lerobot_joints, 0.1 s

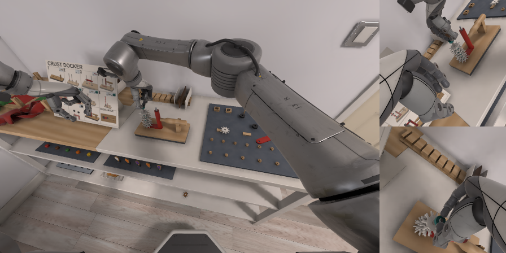R joints 103 5 -78 50 -102 84 -101, 629 217 150, -22 6 -97, 95 -22 -22, 4, tips 17 37 122, 19 65 123, 7 49 68, -11 47 60. L joints 117 107 -126 108 -55 43 145, 511 407 203, 0 0 -100, -78 62 0, 30, tips 15 -28 135, 26 -74 136, 7 -74 135, -11 -44 71. Torso joints 631. Base. Head 0 46. Camera 136 4 531, 70 0 -72, 0 -100 0
{"right_j1.pos": 103.1, "right_j2.pos": 5.3, "right_j3.pos": -78.2, "right_j4.pos": 50.2, "right_j5.pos": -102.0, "right_j6.pos": 84.1, "right_j7.pos": -100.8, "right_grip.pos": 4, "right_thumb_x.pos": 17.5, "right_thumb_y.pos": 37.1, "right_thumb_z.pos": 122.2, "right_index_x.pos": 19.0, "right_index_y.pos": 65.3, "right_index_z.pos": 123.2, "right_middle_x.pos": 6.9, "right_middle_y.pos": 48.9, "right_middle_z.pos": 67.8, "right_ring_x.pos": -10.8, "right_ring_y.pos": 46.6, "right_ring_z.pos": 60.4, "left_j1.pos": 117.0, "left_j2.pos": 107.0, "left_j3.pos": -126.1, "left_j4.pos": 107.6, "left_j5.pos": -55.2, "left_j6.pos": 43.5, "left_j7.pos": 145.2, "left_grip.pos": 29, "left_thumb_x.pos": 14.7, "left_thumb_y.pos": -27.6, "left_thumb_z.pos": 134.7, "left_index_x.pos": 25.5, "left_index_y.pos": -73.7, "left_index_z.pos": 135.9, "left_middle_x.pos": 6.7, "left_middle_y.pos": -73.5, "left_middle_z.pos": 135.4, "left_ring_x.pos": -10.9, "left_ring_y.pos": -43.7, "left_ring_z.pos": 71.0, "t1.pos": 630.7, "forward.pos": 0.0, "left.pos": 0.0, "turn_left.pos": 0.0, "pan.pos": 0.1, "tilt.pos": 45.7}

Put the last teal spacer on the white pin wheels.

{"right_j1.pos": 102.9, "right_j2.pos": 5.2, "right_j3.pos": -78.2, "right_j4.pos": 50.0, "right_j5.pos": -102.1, "right_j6.pos": 83.9, "right_j7.pos": -100.9, "right_grip.pos": 0, "right_thumb_x.pos": 17.5, "right_thumb_y.pos": 43.1, "right_thumb_z.pos": 120.1, "right_index_x.pos": 19.5, "right_index_y.pos": 60.8, "right_index_z.pos": 121.8, "right_middle_x.pos": 7.0, "right_middle_y.pos": 49.0, "right_middle_z.pos": 67.7, "right_ring_x.pos": -10.8, "right_ring_y.pos": 46.6, "right_ring_z.pos": 60.4, "left_j1.pos": 117.0, "left_j2.pos": 107.0, "left_j3.pos": -126.1, "left_j4.pos": 107.6, "left_j5.pos": -55.2, "left_j6.pos": 43.5, "left_j7.pos": 145.2, "left_grip.pos": 29, "left_thumb_x.pos": 14.9, "left_thumb_y.pos": -27.6, "left_thumb_z.pos": 134.7, "left_index_x.pos": 25.5, "left_index_y.pos": -73.7, "left_index_z.pos": 135.8, "left_middle_x.pos": 6.6, "left_middle_y.pos": -73.6, "left_middle_z.pos": 135.3, "left_ring_x.pos": -10.9, "left_ring_y.pos": -43.8, "left_ring_z.pos": 71.0, "t1.pos": 630.7, "forward.pos": 0.1, "left.pos": 0.2, "turn_left.pos": 0.0, "pan.pos": 0.2, "tilt.pos": 45.6}
